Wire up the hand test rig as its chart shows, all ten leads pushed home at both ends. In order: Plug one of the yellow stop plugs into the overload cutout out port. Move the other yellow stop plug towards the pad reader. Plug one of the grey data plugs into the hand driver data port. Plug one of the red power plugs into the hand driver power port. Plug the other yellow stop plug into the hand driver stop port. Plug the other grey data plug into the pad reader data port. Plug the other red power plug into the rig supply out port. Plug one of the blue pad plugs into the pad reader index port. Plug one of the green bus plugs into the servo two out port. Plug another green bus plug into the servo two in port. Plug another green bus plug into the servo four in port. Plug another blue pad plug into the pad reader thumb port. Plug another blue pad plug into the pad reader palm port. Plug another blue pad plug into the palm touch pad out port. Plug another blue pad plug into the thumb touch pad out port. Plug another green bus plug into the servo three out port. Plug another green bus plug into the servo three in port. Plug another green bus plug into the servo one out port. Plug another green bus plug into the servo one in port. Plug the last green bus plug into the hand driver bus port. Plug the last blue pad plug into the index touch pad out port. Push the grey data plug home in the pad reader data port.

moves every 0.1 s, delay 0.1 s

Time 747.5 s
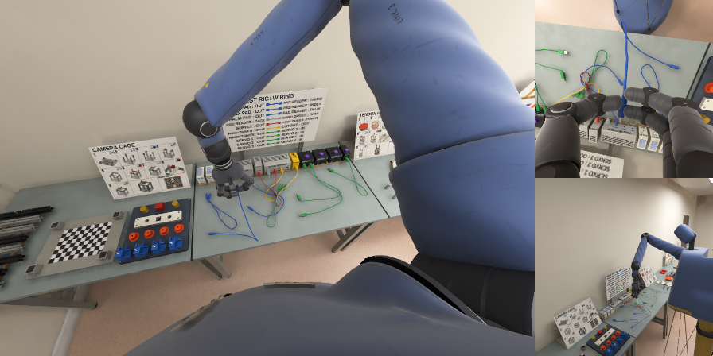C553 R473657352512599505405512473001t500486658i515509660m485511660e545505378 E488552

R493526520499499497500
R492525520500499498500e487520504
R493525520500499498500
R493525520500499498500
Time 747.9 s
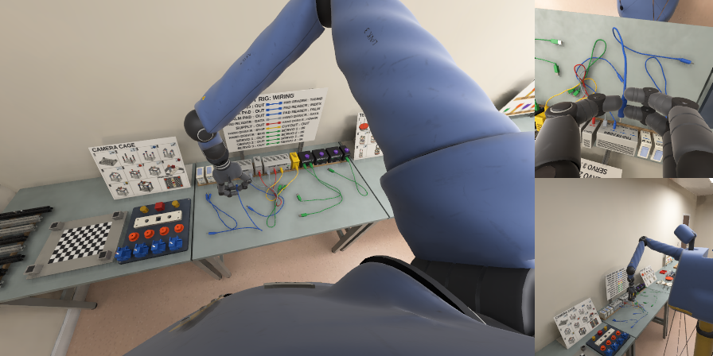C553 R470669362516599503406516471001t500486658i515509660m485511660e539515380 E488552

R493525521500500498500e488520503
R493525522500500499500
R493524523
R494523524
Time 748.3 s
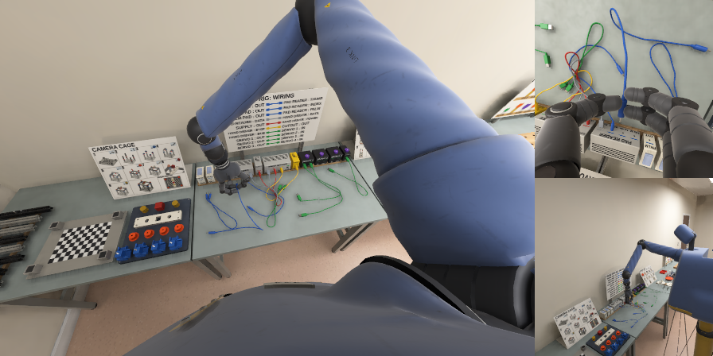C553 R468680372519598501406518470001t500486658i515509660m485511660e533523382 E488552

R494522524
R494522524e502533506
R494522524
R494524524
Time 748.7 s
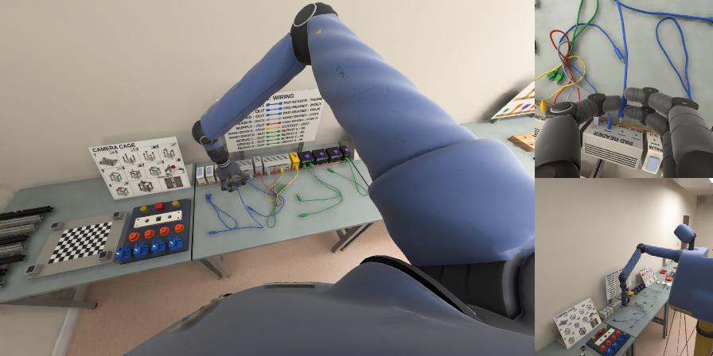C553 R465692383519598501406518470001t500486658i515509660m485511660e532535383 E488552

R493524524e495530501
R493523523e502537502
R494524522
R495523521
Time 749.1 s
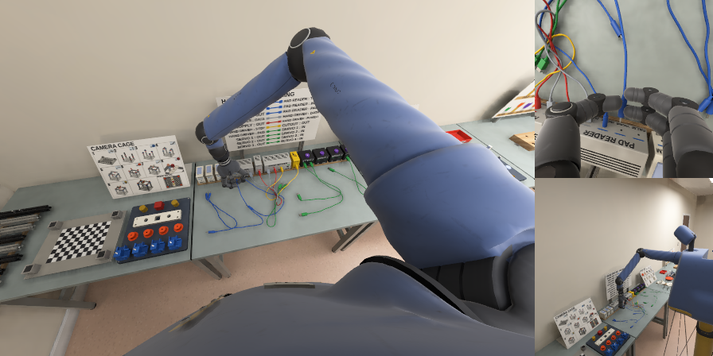C553 R463699394518598501406518470001t500486658i515509660m485511660e532545384 E488552

R495519520
R495515516
R496508513
R498503508
